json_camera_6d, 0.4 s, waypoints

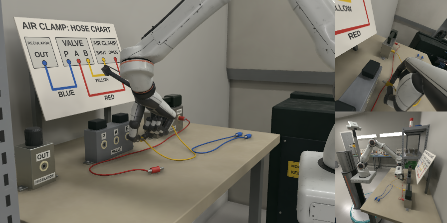R -82 94 1099, -25 92 29, 58 -10 81, 1, tips 27 50 155, 26 81 157, 9 64 89, -15 61 79, -32 60 72. Base. Camera 338, 0 -98 -19
{"arm": {"position": [-0.082, 0.094, 1.099], "rotation": [-0.777, -0.370, 0.509, 0.578, -0.101, 0.809], "gripper": 0.001, "thumb": [0.027, 0.050, 0.155], "index": [0.026, 0.081, 0.157], "middle": [0.009, 0.064, 0.089], "ring": [-0.015, 0.061, 0.079], "little": [-0.032, 0.060, 0.072]}, "base": [0.000, 0.000, 0.000]}

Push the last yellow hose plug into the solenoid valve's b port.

{"arm": {"position": [-0.095, 0.093, 1.107], "rotation": [-0.773, -0.363, 0.520, 0.589, -0.106, 0.801], "gripper": 0.000, "thumb": [0.027, 0.058, 0.151], "index": [0.027, 0.073, 0.153], "middle": [0.009, 0.064, 0.088], "ring": [-0.015, 0.062, 0.079], "little": [-0.031, 0.059, 0.072]}, "base": [0.000, 0.000, 0.000]}
